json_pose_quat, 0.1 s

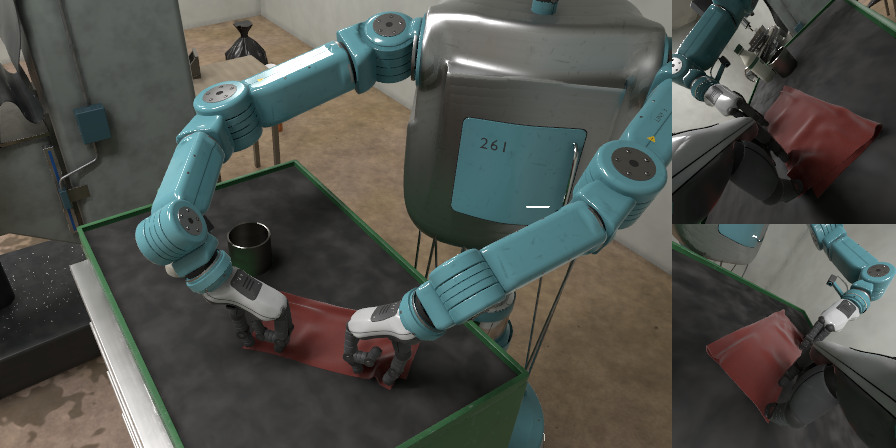R 501 -337 15, 0 0 -100, 1 100 0, 16, tips 15 24 125, 15 68 126, 7 43 74. L 515 -173 15, 10 -2 -99, 19 98 0, 17, tips 15 -24 124, 15 -69 125, 7 -43 74. Camera 1059 -100 687, -78 -18 -61, -23 97 0
{"right": {"position": [0.501, -0.337, 0.015], "rotation": [0.001, 0.005, 1.000, 0.002], "gripper": 0.016, "thumb": [0.015, 0.024, 0.125], "index": [0.015, 0.068, 0.126], "middle": [0.007, 0.043, 0.074]}, "left": {"position": [0.515, -0.173, 0.015], "rotation": [0.053, 0.095, 0.994, -0.006], "gripper": 0.017, "thumb": [0.015, -0.024, 0.124], "index": [0.015, -0.069, 0.125], "middle": [0.007, -0.043, 0.074]}}

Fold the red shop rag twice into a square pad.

{"right": {"position": [0.500, -0.335, 0.011], "rotation": [-0.001, 0.004, 1.000, 0.001], "gripper": 0.008, "thumb": [0.015, 0.030, 0.125], "index": [0.015, 0.063, 0.126], "middle": [0.006, 0.043, 0.074]}, "left": {"position": [0.516, -0.174, 0.013], "rotation": [0.052, 0.095, 0.994, -0.004], "gripper": 0.010, "thumb": [0.015, -0.029, 0.124], "index": [0.015, -0.065, 0.125]}}
